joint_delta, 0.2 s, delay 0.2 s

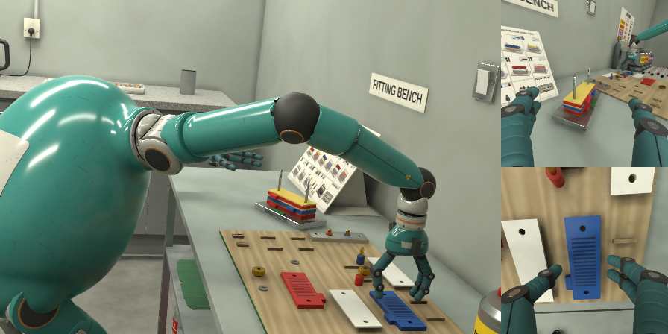R joints 60 118 -70 77 126 -63 8, 351 -686 52, 0 0 -100, 82 -58 0, 66, tips 0 -42 146, 12 41 147, -12 41 147. L joints 92 59 -77 80 9 39 157, 621 19 129, 18 -98 -9, -98 -18 0, 126, tips 0 75 145, 12 -74 147, -12 -74 147. Torso joints 366. Base. Camera -782 -1230 583, 73 64 -24, 67 -73 11

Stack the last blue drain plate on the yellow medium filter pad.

R494489498501491513507498t500501500i500499500m500499500 B500500500
